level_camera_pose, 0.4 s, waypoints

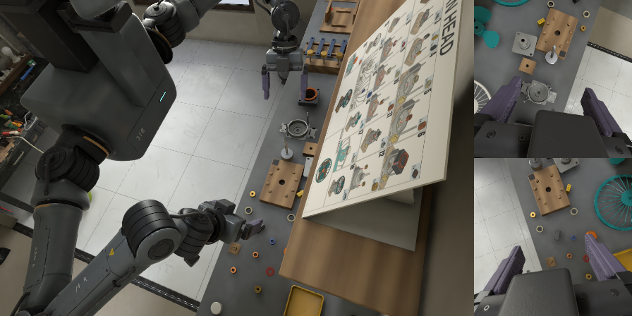R -139 691 243, 26 87 43, 86 0 -52, 94. L -3 691 594, -9 87 -49, -98 0 19, 94. Base. Camera 907, -18 85 49, 98 20 0
R465673311526587543586500448094 L499673398491587451402500519094 B500500500

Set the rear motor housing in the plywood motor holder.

L501681399492592461414514550082
